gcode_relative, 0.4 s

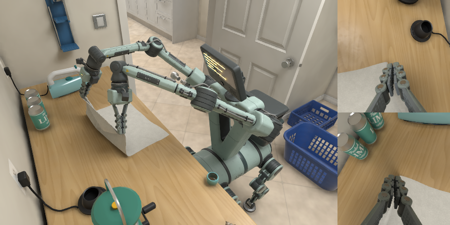R 688 -409 1047, 35 -35 -87, -93 -24 -28, 1. L 635 -61 1049, 24 34 -91, 96 5 28, 1. Camera 828 619 1663, -41 -67 -62, -85 53 -1

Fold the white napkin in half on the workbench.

T1 G91 G1 X-37.4 Y-3.7 Z-15.3 A3.7 B0.7 C-12.8 S0.0
T2 G91 G1 X-37.7 Y-4.5 Z-14.4 A-2.4 B0.2 C15.5 S0.0
